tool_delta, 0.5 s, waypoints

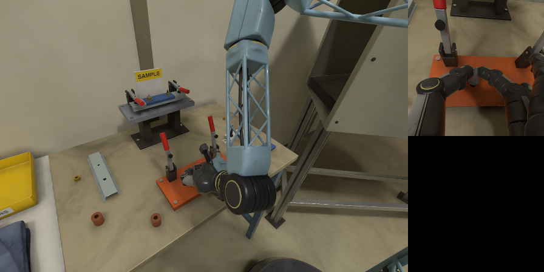R -5 488 436, -42 57 71, 84 -5 54, 3, tips 0 -15 175, 30 98 176, 0 11 178, -30 98 175. Base. Camera 583, 3 62 79, 100 -5 0

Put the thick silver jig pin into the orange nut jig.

R490499507500500500497t500511495i500500500m500483493r500500500 B500500500
